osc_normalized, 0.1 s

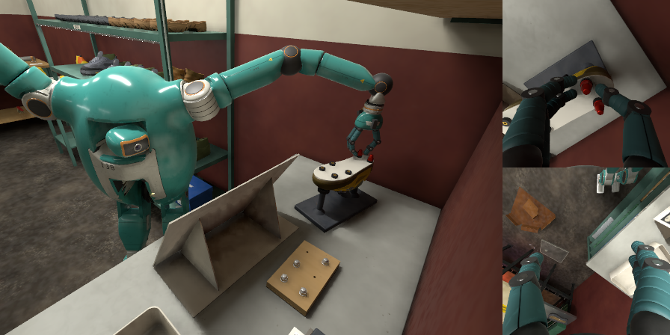R 365 -306 468, 0 0 -100, 0 100 0, 126, tips 0 -75 146, 12 74 147, -12 74 147. L 59 805 198, 0 -1 -100, 4 100 -1, 26, tips 0 22 145, 12 -21 146, -12 -21 146. Base. Camera 850 334 600, -86 8 -51, 7 100 4

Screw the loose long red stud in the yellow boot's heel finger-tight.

[0.000, 0.000, 0.000, 0.000, 0.000, 0.000, -1.00, 0.000, 0.000, 0.000, 0.000, 0.000, 0.000, 0.000, 0.000, 0.000, 0.000, 0.000, 0.000, 0.000, 0.000, 0.000, 0.84, 0.000, -0.044, 0.000, 0.000, 0.044, 0.000, 0.000, 0.044, 0.000, 0.000, 0.000, 0.000]
